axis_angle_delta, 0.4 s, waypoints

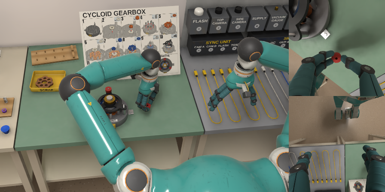R 346 -136 206, 0 0 -100, 0 100 0, 126, tips 0 -75 146, 12 74 147, -12 74 147. L 506 128 55, 0 0 -100, 70 -71 0, 16, tips 0 18 144, 12 -15 146, -12 -15 146. Base. Camera -420 301 1081, 68 -12 -72, -13 -99 4

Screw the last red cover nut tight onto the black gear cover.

right position: 0.0 0.0 0.0
left position: -0.2 1.0 4.8; rotation: 0.00 0.00 1.00 41.5; gripper: 0.1; thumb: 0.0 -2.1 -0.9; index: 0.0 1.5 -0.6; middle: 0.0 1.8 -0.7
base: 0.0 0.0 0.0
